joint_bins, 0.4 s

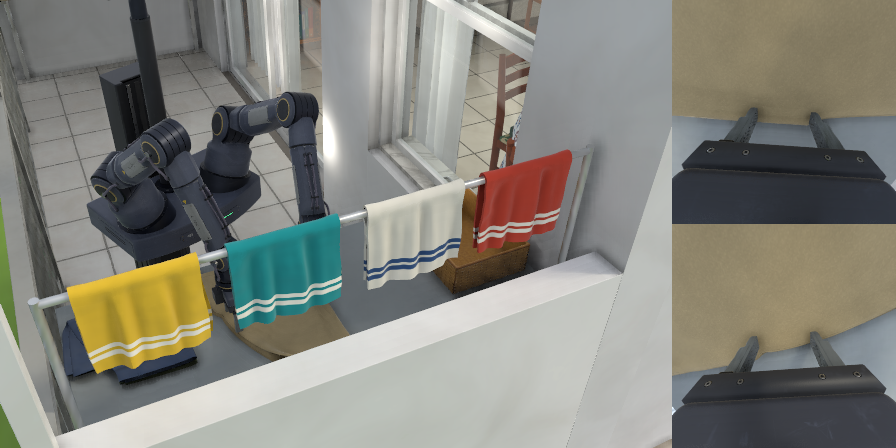R joints -17 55 -18 104 -12 25 127, 451 -151 823, 0 0 -100, 94 -34 -1, 75. L joints -12 64 -1 81 -28 42 -76, 536 75 826, 1 0 -100, -94 34 -1, 75. Torso joints 569. Base. Camera 1578 -907 2143, -56 57 -60, 72 70 0

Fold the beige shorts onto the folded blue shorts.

129 131 128 127 128 126 128 173 128 130 128 127 128 127 128 173 128 128 128 128
